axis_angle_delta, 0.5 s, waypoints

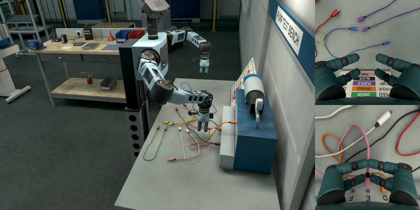R 393 -256 53, -1 1 -100, 0 100 1, 0, tips 19 -4 107, 19 6 107, -19 12 107, -19 -12 108. L 351 237 185, 0 0 -100, 1 100 0, 29, tips 19 23 109, 19 -23 110, -19 -23 110, -19 23 110. Base. Camera 482 -1443 917, -25 83 -50, 97 25 -6

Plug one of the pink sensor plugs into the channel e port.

right position: 3.0 0.2 -2.5; rotation: -0.24 -0.89 0.39 0.7; thumb: 0.0 1.2 -1.0; index: 0.0 -1.8 -1.8; middle: 0.0 -1.9 -1.7; ring: 0.0 1.9 -1.7
left position: 0.0 0.0 0.0; rotation: -0.95 0.32 -0.01 0.1; gripper: 2.9; thumb: 0.0 0.1 -0.1; index: 0.0 0.0 0.0; middle: 0.0 0.0 0.0; ring: 0.0 0.0 0.0
base: 0.0 0.0 0.0
